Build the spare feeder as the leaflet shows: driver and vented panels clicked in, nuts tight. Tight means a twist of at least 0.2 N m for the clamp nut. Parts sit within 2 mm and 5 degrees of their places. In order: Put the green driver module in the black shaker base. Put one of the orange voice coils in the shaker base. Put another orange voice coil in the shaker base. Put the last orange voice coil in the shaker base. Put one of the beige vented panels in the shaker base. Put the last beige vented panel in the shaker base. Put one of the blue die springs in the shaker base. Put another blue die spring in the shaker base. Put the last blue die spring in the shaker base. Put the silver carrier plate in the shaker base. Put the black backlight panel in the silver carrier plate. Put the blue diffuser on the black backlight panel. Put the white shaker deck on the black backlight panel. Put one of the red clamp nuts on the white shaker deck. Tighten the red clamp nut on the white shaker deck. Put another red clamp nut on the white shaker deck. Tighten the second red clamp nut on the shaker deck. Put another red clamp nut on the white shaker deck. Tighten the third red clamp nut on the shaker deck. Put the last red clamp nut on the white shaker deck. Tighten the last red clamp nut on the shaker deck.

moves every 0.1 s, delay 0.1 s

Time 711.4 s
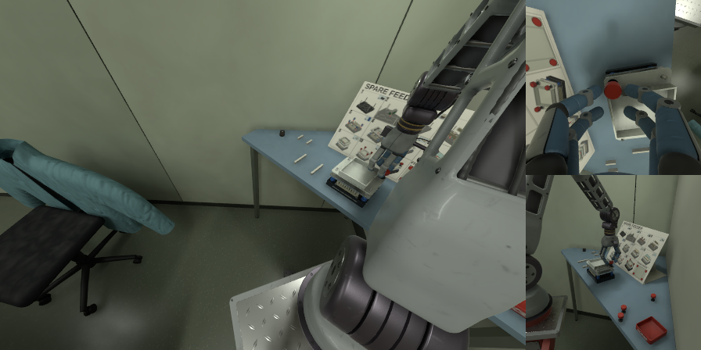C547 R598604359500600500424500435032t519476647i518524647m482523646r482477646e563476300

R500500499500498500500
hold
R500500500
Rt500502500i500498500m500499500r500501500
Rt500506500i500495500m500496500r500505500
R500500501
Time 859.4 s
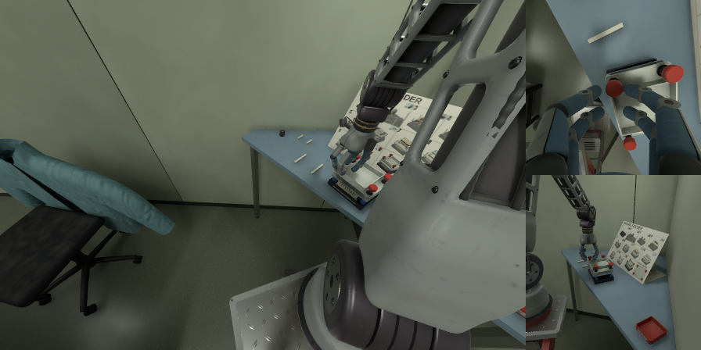C547 R568603359500600500589500546032t518476647i518524646m482522646r482478646e550472295

R505500507500443500500
R503500508500443500500
R502500509500443500500
R501500510500443500500
R499500509500443500500
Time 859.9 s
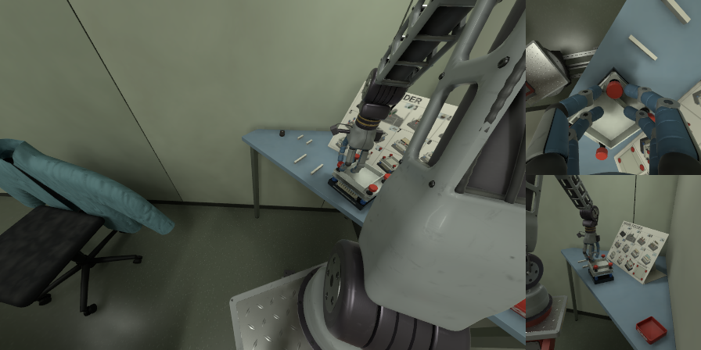C547 R570603363500600500506500600031t518477647i518524647m482523646r482477647e551474298

R497500508501444500500
R495499507501444500500
R494499507500443500500
R493500505500443500500
R492501503500443500500
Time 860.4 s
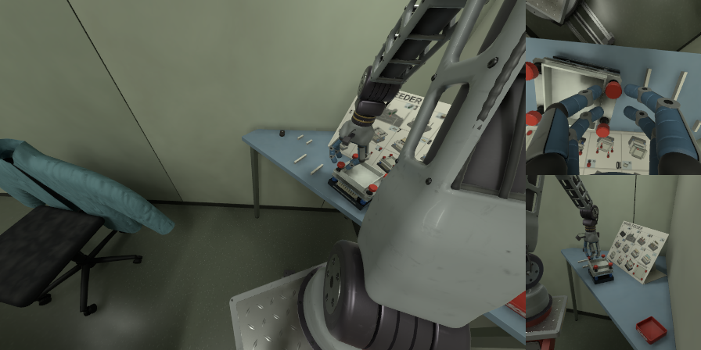C547 R568602367500600500418500557031t518477647i518524647m482523646r482477647e550474301

R491501501500444500500
R491501499500444500500
R492501498500443500500
R492500497500443500500
R494501496500444500500
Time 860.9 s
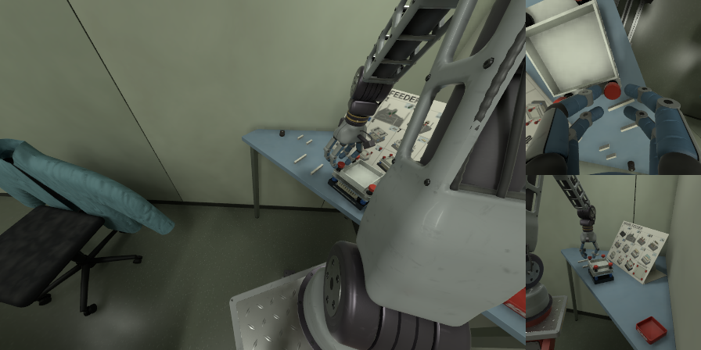C547 R564603367500600500409500458031t518477647i518524647m482523646r482477647e549474301

R495501494500447500500
R497501496500466500500
R499501498500487500500
hold
R500500500
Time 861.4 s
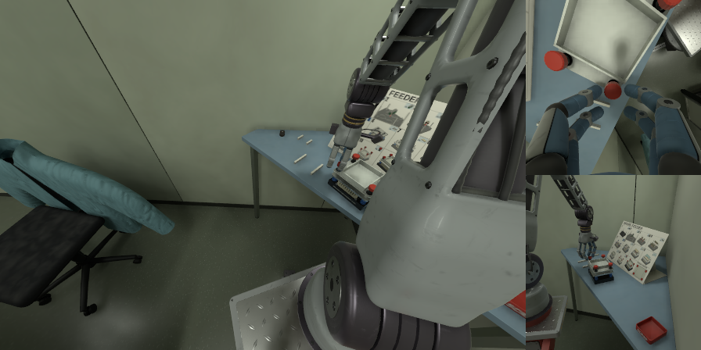C547 R562603365500600500459500409031t518477647i518524647m482523646r482477647e548474300

Rt500502500i500498500m500499500r500502500
Rt500505500i500495500m500496500r500505500
Ri500495500m500492500r500505500
R500500501t500505500i500495500m500496500r500505500
Rt501500500i500495500m500496500r500505500
R500500500t500502499i500496499r500502499
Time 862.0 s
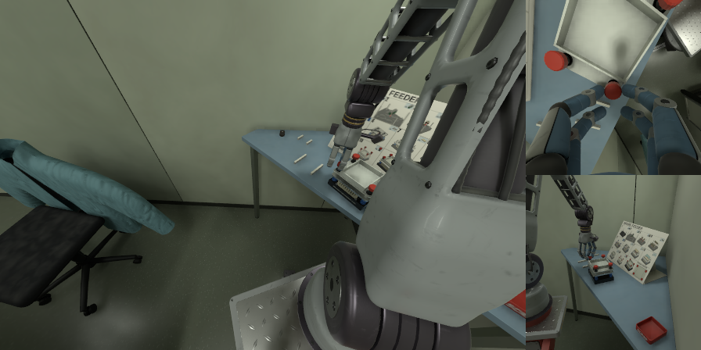C547 R562603365500600500458500409023t518481647i518520647m482518646r482482647e548474300

Rt500506498i500490496m500492497r500508497
Rt500511496i500484494m500487495r500513495
Rt500512496i500483493m500487495r500513495
Rt500512495i500482493m500490496r500510496
Rt500512496m500494498
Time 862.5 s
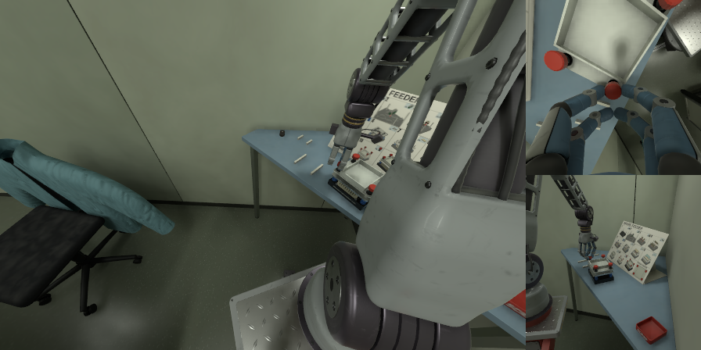C547 R562604365500600500458500409020t518482646i518518647m482507643r482494643e548474300

hold
R501500501500504500500
R503500503500523500500
R505500506500544500500
R506500506500555500500
R507500505500557500500
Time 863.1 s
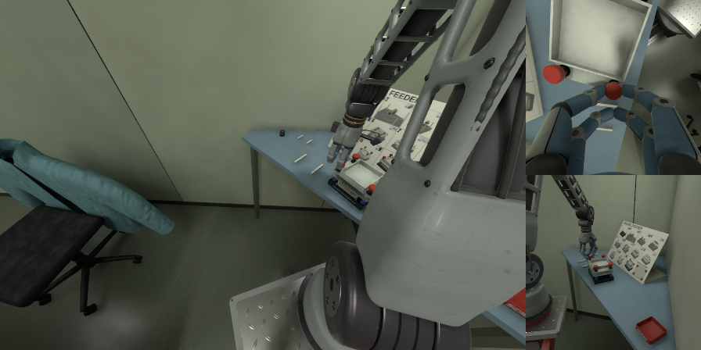C547 R563604367500600500432500427020t518483646i518518647m482506643r482494643e548474301

R508500504500558500500
R509500502500558500500
R509500500500557500500
R508500498500557500500
R507500496500557500500
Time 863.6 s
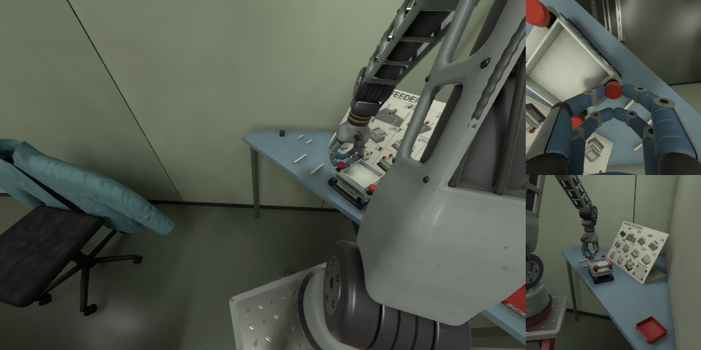C547 R567604368500600500402500522020t519483647i518518647m482506643r482494643e550475302

R507499494500558500500
R505499492500558500500
R503500492500557500500
R501500491500557500500
R500499491500558500500
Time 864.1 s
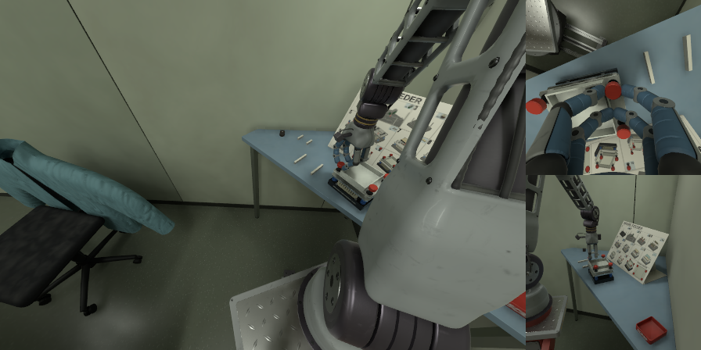C547 R570604365500600500470500595020t518482647i518518647m482506643r482494643e551474300

R498499491500558500500
R496499491500557500500
R494499492500557500500
R492499494500558500500
R492499496500558500500
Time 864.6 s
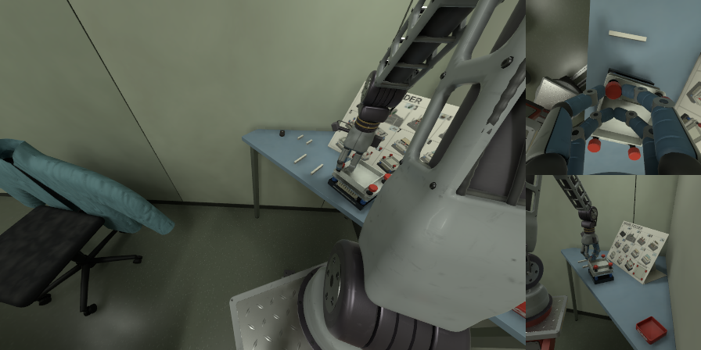C547 R569604360500600500567500574020t518483647i518518647m482506643r482494643e550473297

R491500497500557500500
R491500499500557501500
R491499501500557501500
R491499503500558500500
R491500504500558500500
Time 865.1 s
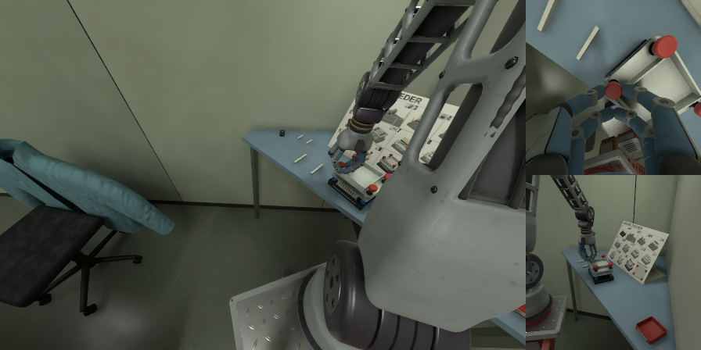C547 R565604359500600500598500479020t518483647i518518647m482506643r482494643e549472296

R493500506500557500500
R494500507500557500500
R496499508500557500500
R497499508500554500500
R499499505500535500500
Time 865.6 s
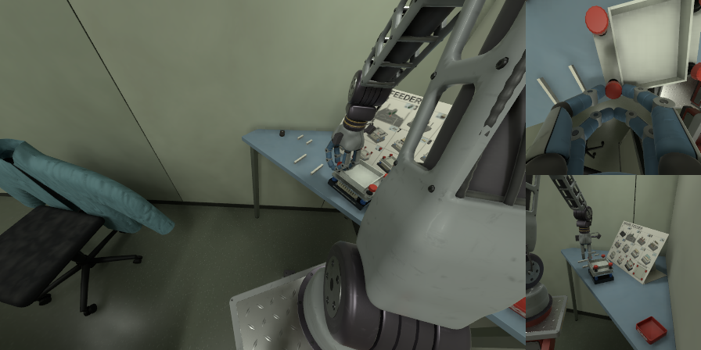C547 R561604362500600500531500405020t519483647i518518647m482506643r482494643e548473298

hold
R499499500
hold
Rt500509497i501486495m500496499r500504499
R500499499500496500500t500503499i500495499m500499500r500501500
R500499499500489500500t500499500i500501500m500501500r500500499
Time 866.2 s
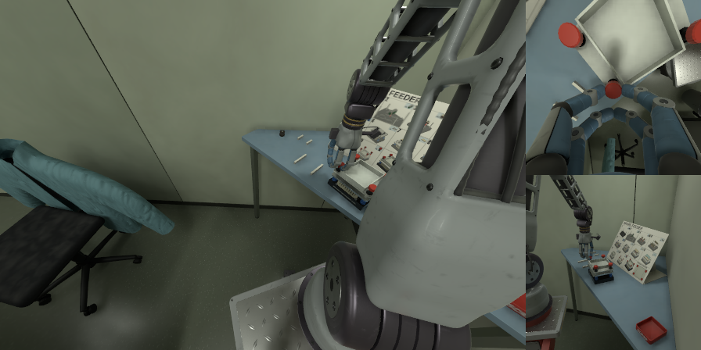C547 R561604363500600500500500400020t519483647i518518647m482506643r482494643e548473299

R501499496500471500500r500500499
R502499493500454500500t500499500r500499500
R503499492500445500500t500499500i500500499m500501500r500499500
R504500493501443500500t500497500i500502500m500503500r500497500
R506500494501443500500t500495499i500506499m500510501r500490501
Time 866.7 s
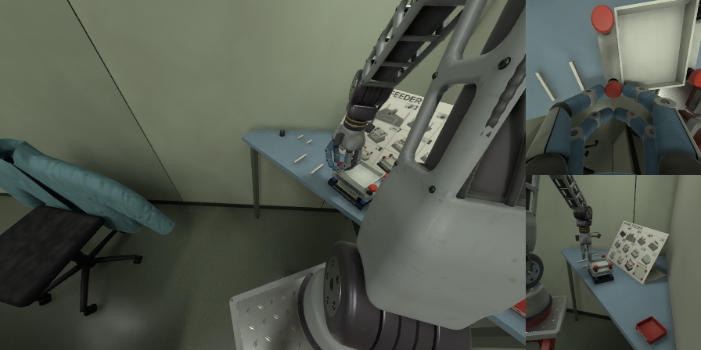C547 R562603361500600500556500417024t519481647i518520647m482508643r482492643e548473297

R508500495500443500500t500496500m500512503r500488503
R509500497500443500500t500498500i500502500m500511503r500489503
R509500499500443500500i500499500m500507502r500493502
R508499501500444499500m500504501r500496501
R508499502500444499500r500497501
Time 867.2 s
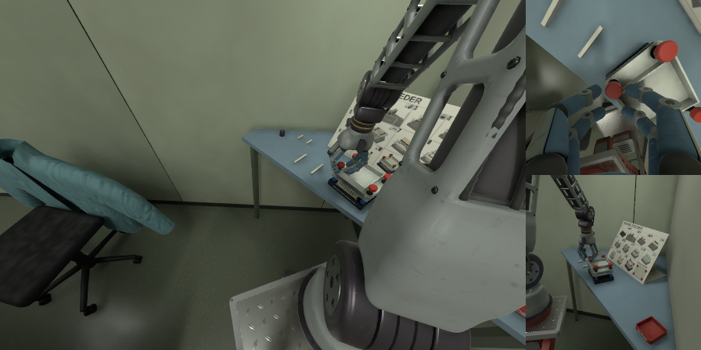C547 R566603359500600500600500506033t519476647i518525647m482521646r482479646e549472295

R508500503500443500500
R507501505500443500500m500501500
R506500507500443500500
R504499508500443500500
R503500509500443500500
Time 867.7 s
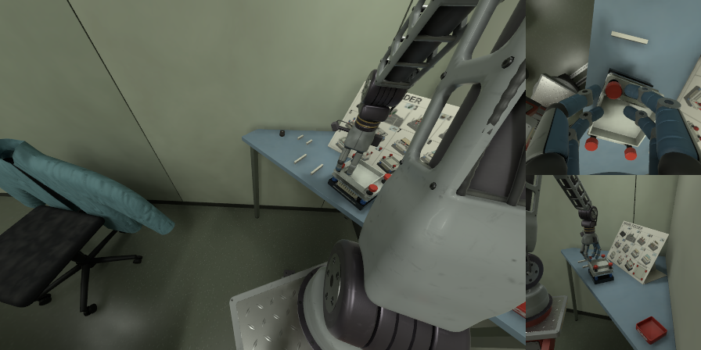C547 R570603361500600500546500589032t519476647i518524646m482523646r482477647e551473297

R501500509500443500500
R499500509500444500500
R497500508500444500500
R496500507500443499500
R495500506500443499500
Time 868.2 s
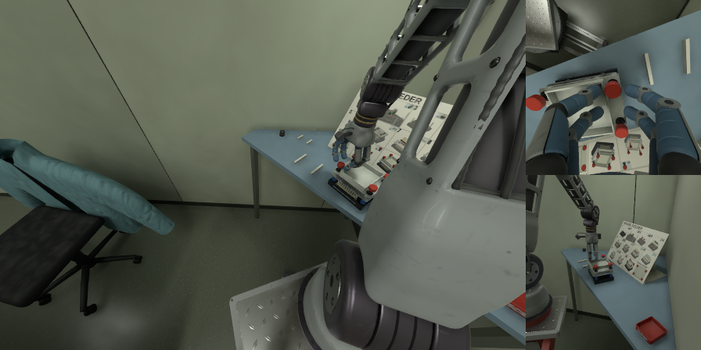C547 R570603366500600500448500585032t519476647i518524646m482523646r482477647e551474300

R493500504500443500500
R492500503500443500500
R492500502500444500500
R492500500500444500500
R492500498500443500500
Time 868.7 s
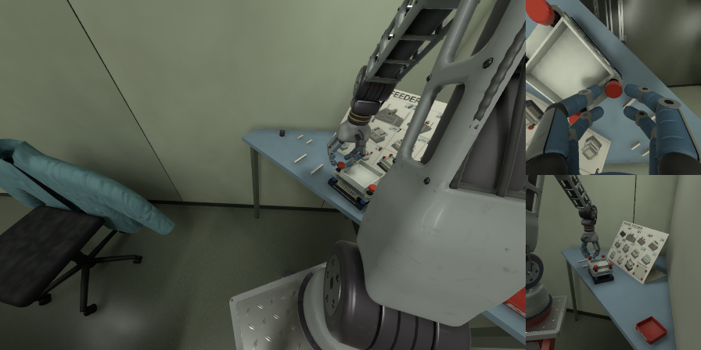C547 R566603368500600500400500498032t519476647i518524646m482523646r482477647e550475302

R491500497500443500500
R492502495500443500500
R494502494500447500500
R497502496500467500500
R499501499500487500500
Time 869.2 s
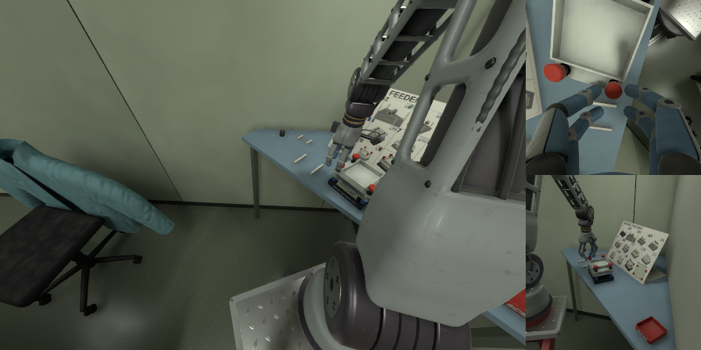C547 R562603366500600500449500414032t519476647i518524646m482523646r482477647e548474300

R500500500
hold
Rt500502500i500499500m500499500r500502500
Rt500506500i500495500m500495500r500505500
Ri500492500r500505500
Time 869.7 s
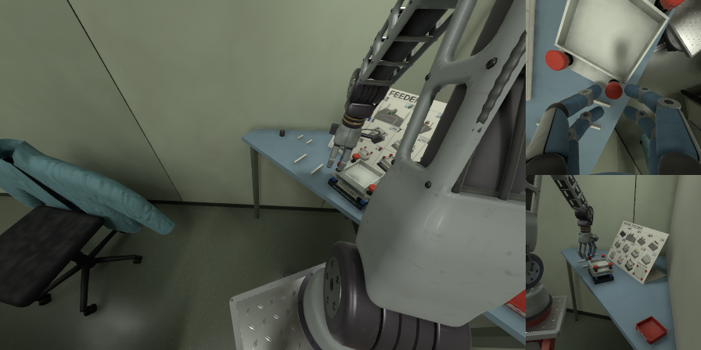C547 R562604366500600500459500409030t519477647i518523646m482523646r482478647e548474300

Rt500506500i500495500m500495500r500505500
Rt500505500i500500499m500495500r500505500
Rt500501500i500498500m500498500r500502500
Rt500505498i500491498m500495498r500506498
Rt500509496i500484495m500490495r500511495
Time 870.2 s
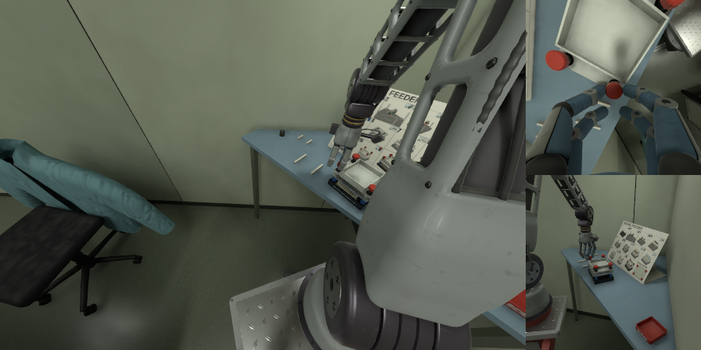C547 R562603366500600500459500409023t519482647i518521647m482516646r482484647e548474300

Rt500512495i500481493m500486494r500514494
hold
Rt500513495i500481493r500506498
hold
R500500501500504500500
R502500503500523500500
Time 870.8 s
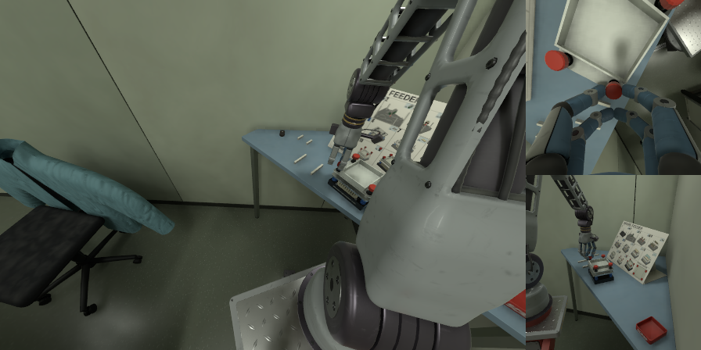C547 R562604365500600500459500409020t519483647i518519647m482507642r482494643e548474300

R504500506500544500500
R506500506500555500500
R508500504500558500500
R509500502500558500500
R509500501500558500500
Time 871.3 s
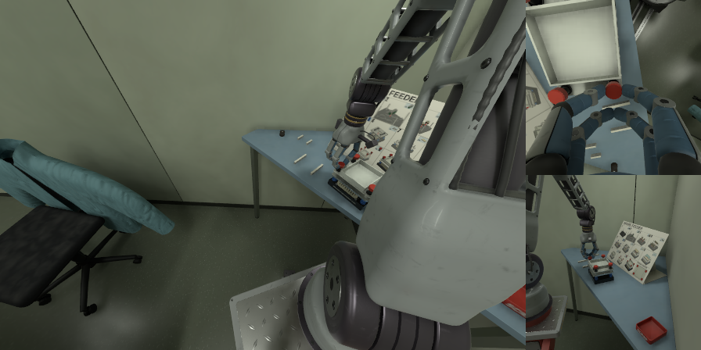C547 R564604368500600500408500461020t519483647i518519647m482507642r482494643e549475302

R509500499500557500500
R508499497500557500500
R507499496500558500500
R506500495500558500500
R505500494500557500500
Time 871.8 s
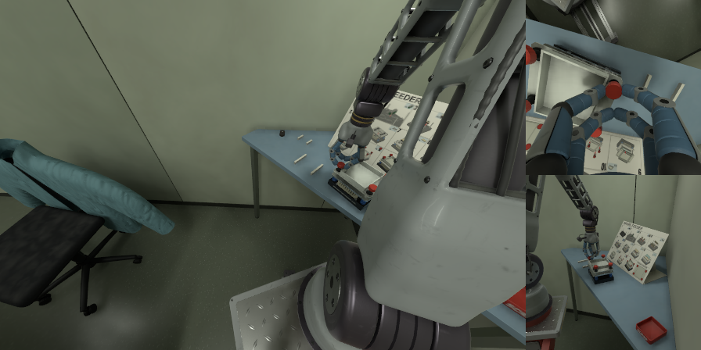C547 R569604367500600500420500560020t519483647i518518647m482507642r482494643e551475302

R504500493500557500500
R502500492500558500500
R500500491500558500500
R498500491500557500500
R497500491500557500500
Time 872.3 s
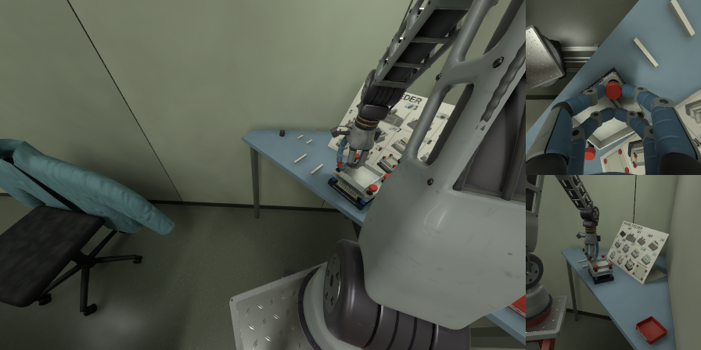C547 R570604363500600500512500599019t519483647i518518647m482507642r482494643e551474299

R495500492500558500500
R493501493500558500500
R492501495500558500500
R491500497500557500500
R491500499500557500500
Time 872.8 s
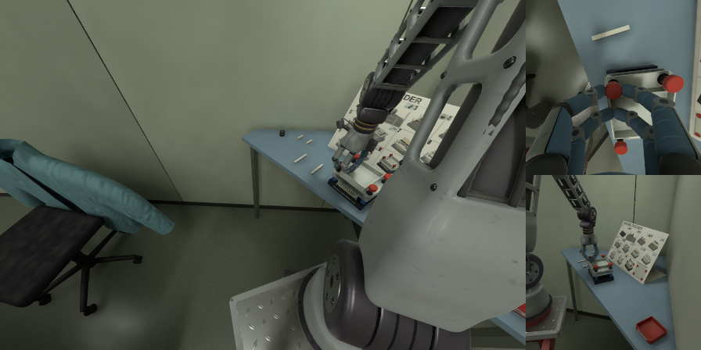C547 R568604359500600500592500540019t519483647i518518647m482507642r482494643e550473296

R491500501500558500500
R492500503500558500500
R493501504500557500500
R493500506500557500500
R494500507500558500500
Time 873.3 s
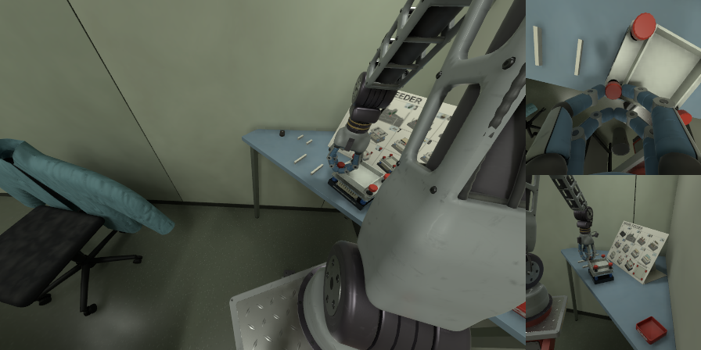C547 R563604360500600500581500441019t519483647i518518647m482507642r482494643e548473296

R496500508500558500500
R497499508500554500500
R498499505500534500500
R499500502500513500500
hold
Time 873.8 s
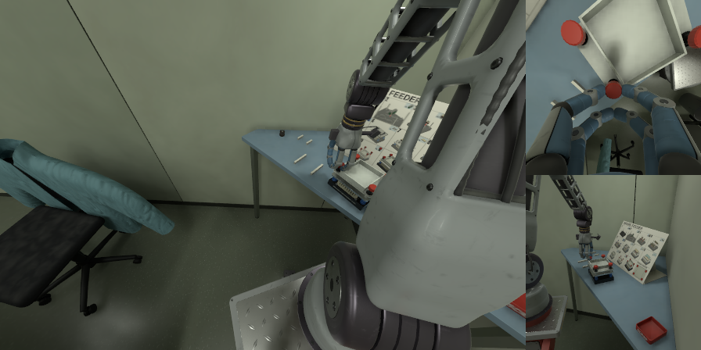C547 R561604363500600500502500400020t519483647i518518647m482507642r482494643e547473299

hold
R499499499500496500500t500510496i500486495m500496499r500504498
R500499498500489500500t500503499i500495499m500499500r500501500
R500498495500471500500t500499500i500501500m500501500r500499500
R502497493500453500500
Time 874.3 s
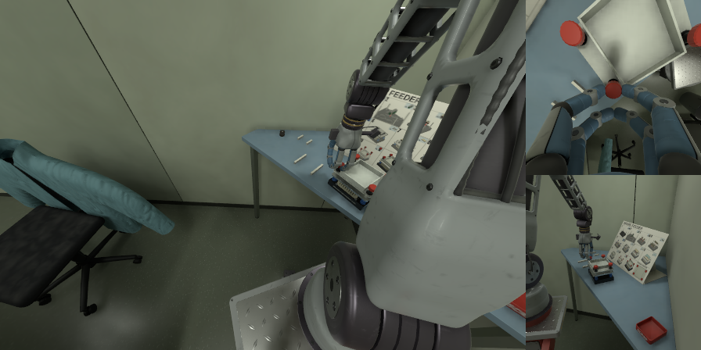C547 R561604363500600500507500400020t519482647i518519647m482507643r482494643e547473299

R504498492500444500500t500499500i500501500r500499500
R505499493500443500500m500501500r500499500
R506500494500443500500t500497500i500503500m500503500r500497500
R508501495500443500500t500495499i500506499m500509501r500490501
R509501496500443500500i500505499m500511503r500488503
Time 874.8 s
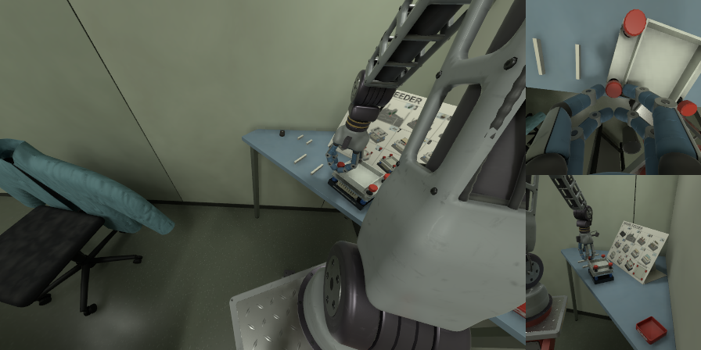C547 R563603360501600500585500447025t519480647i518521647m482509643r482492643e548472296

R509499498500443500500t499498500i500502500m500510503r500489503
R509499501500444500500i500499500m500507502r500493502
R508499503500444500500i500498500m500505501r500496501
R507500505499443500500m500503501r500497501
R507500506499443500500
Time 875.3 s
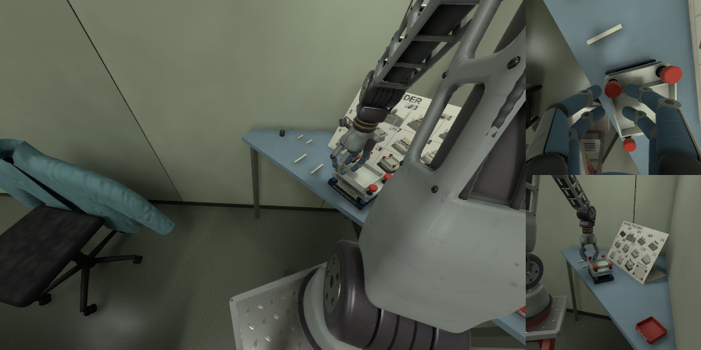C547 R568603359500600500589500545033t518476647i518525647m482522646r482479646e550472296

R506501507500443500500
R504500508500443500500
R502501509500443500500
R500500510500443500500
R498500509500443500500
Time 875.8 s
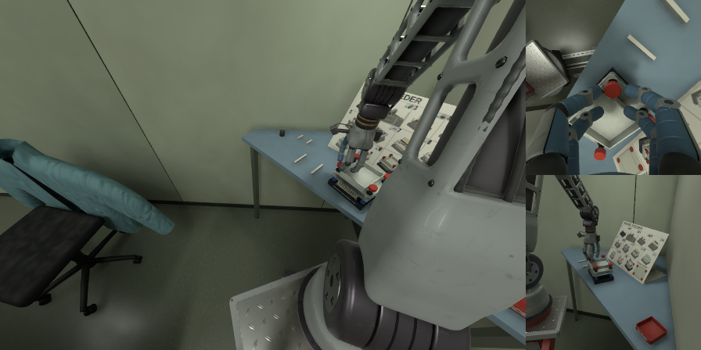C547 R570603363500600500506500600032t518476647i518524647m482523647r482477647e551474299

R497500508500443500500
R496500506500443500500
R494500505500443500500
R493500505500443500500
R492501504500444500500
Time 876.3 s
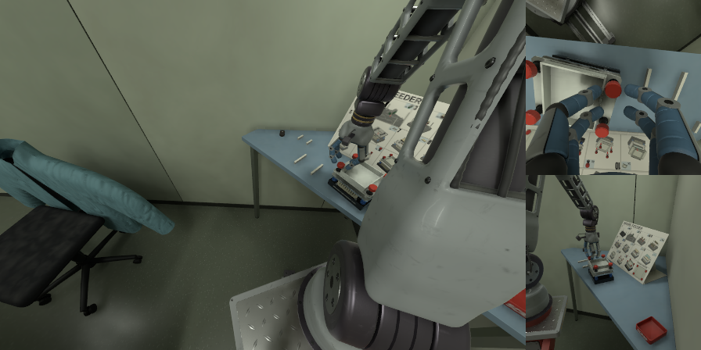C547 R568603367500600500417500556032t518476647i518524647m482523647r482477647e551475301

R492501502500444500500
R491500500500443500500
R491500498500443500500
R492501495500443500500
R494502493500443500500
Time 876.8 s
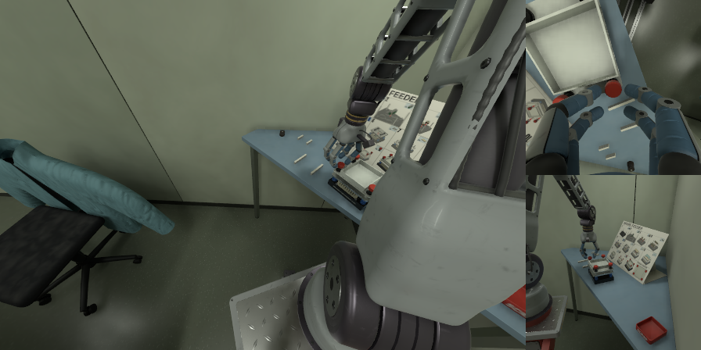C547 R564603368500600500409500458032t518476647i518524647m482523647r482477647e549475302

R495502493500447500500
R496501496500466500500
hold
R500500500
hold
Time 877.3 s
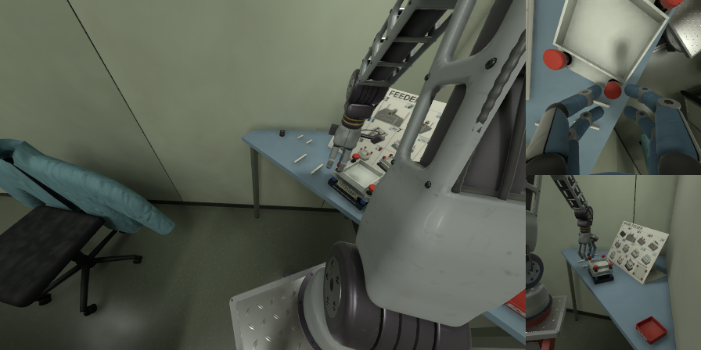C547 R562604365500600500460500408032t518476647i518524647m482523647r482477647e548474300

Rt500502500i500498500m500498500r500502500
Rt500506500i500495500m500495500r500506500
R501500501i500495500
Rt500506500i500495500m500495500r500506500
Rt500501500i500498500m500495500r500506500
Ri500499500m500495500r500506500
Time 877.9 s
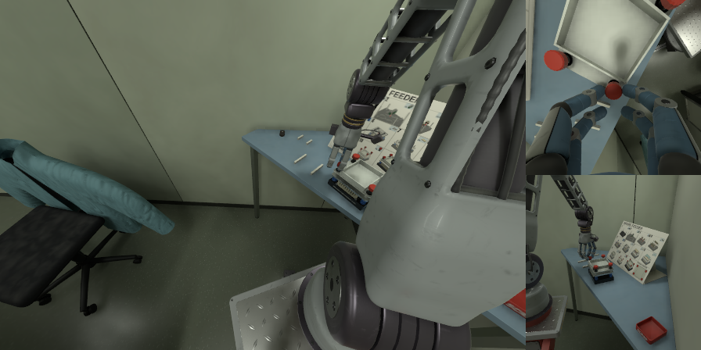C547 R562604365500600500459500409023t518482647i518520647m482518647r482483647e548474300

Rm500495500r500506500
Rm500495500r500506500
Rm500495500r500506500
Rm500495500r500506500
Rm500495500
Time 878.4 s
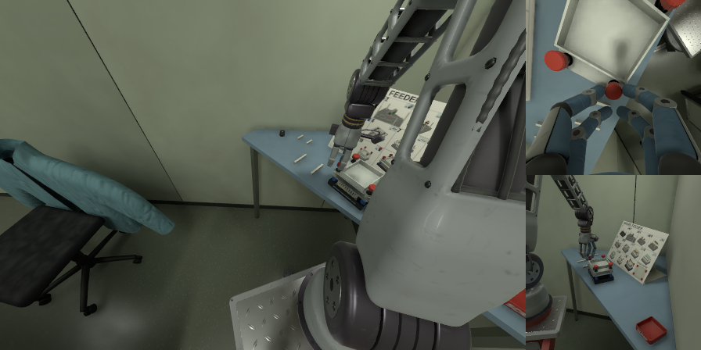C547 R562604365500600500459500409023t518481647i518520647m482511647r482491647e548474300

Rm500495500
Rt500506498i500492497m500494497r500508496
Rt500515494i500479492m500482490r500520489
Rt500523490i500468485m500472482r500530481
Rt500524488i500466482m500469480r500532478
R500500500500503500500m500470480
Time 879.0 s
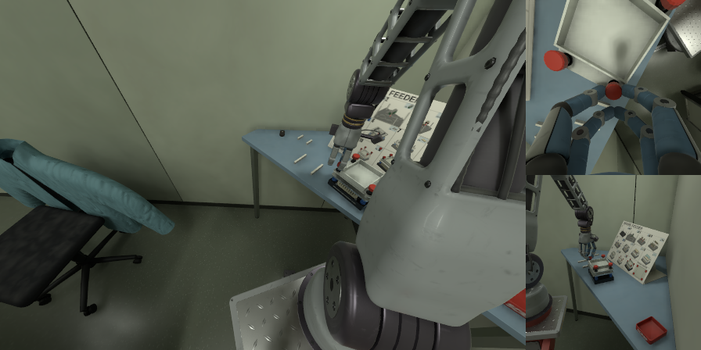C547 R562604365500600500459500409019t518483646i518518646m482506646r482496646e548474300

R502500503500522500500
R504500505500542500500
R506500506500553500500
R507500506500555500500
R508500505500556500500
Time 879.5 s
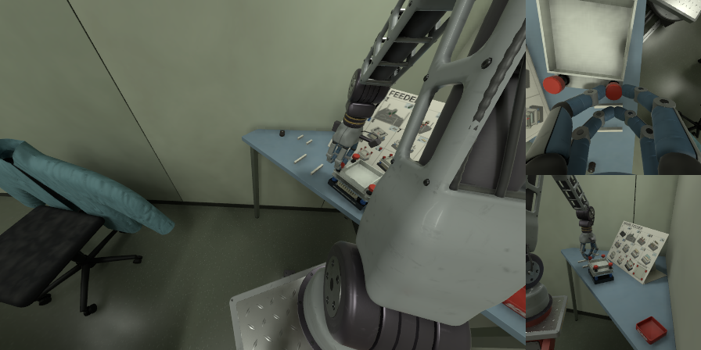C547 R564604367500600500420500440018t518484646i518518646m482506645r482496646e549475302

R508500503500555500500
R507500501500555500500
R507499500501555500500
R507499498501556500500
R506499496500556500500
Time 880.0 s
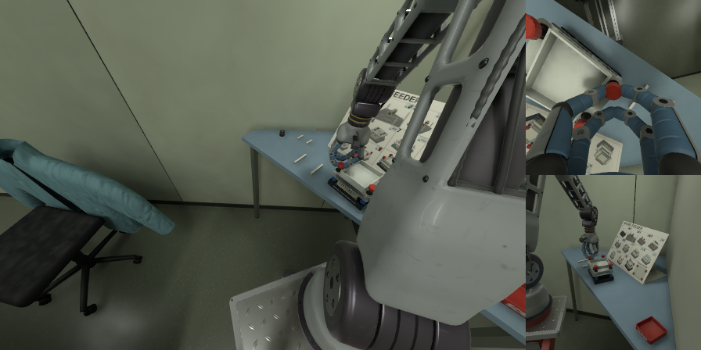C547 R568604367500600500406500535016t518485646i518516645m482505645r482497646e550475303

R506499495500555500500
R505499493500555500500i500469484m500470481r500531479
R503498493500555500500
R502498492500556500500
R500499492500556500500
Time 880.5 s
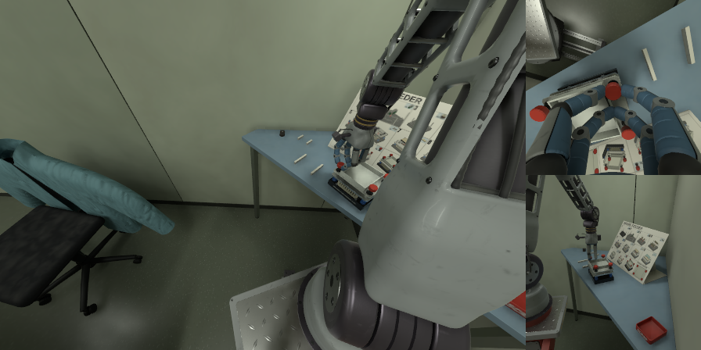C547 R570604364500600500479500598018t518483646i518517646m482506645r482497646e551474300

R498499493500554500500
R497499494500546500500
R497499495500538500500
R497498496500533500500
R497498496500532500500
